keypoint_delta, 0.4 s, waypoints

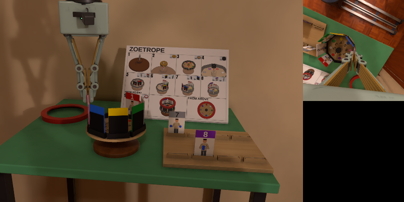R -171 207 710, 0 100 0, -98 0 -20, 1. Camera 377, 1 30 95, 100 -3 0

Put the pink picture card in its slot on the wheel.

R500504501495499500504499502
